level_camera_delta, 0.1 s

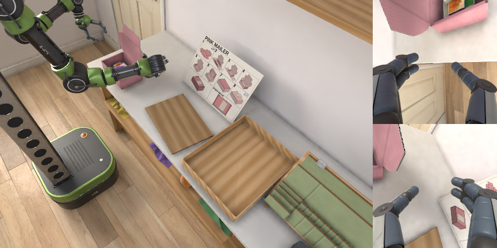R -114 915 1083, 21 48 85, 76 -63 17, 59, tips 0 -39 145, 12 38 146, -12 38 147. L -487 943 1370, 69 72 -4, -67 62 -40, 60, tips 0 39 145, 12 -38 147, -12 -38 147. Base. Camera 1089, 3 80 60, 100 -4 0

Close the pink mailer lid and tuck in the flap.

R493500510500500500501t500500500i500500500m500500500 L538488529488487485501t500500500i500500500m500500500 B500500500
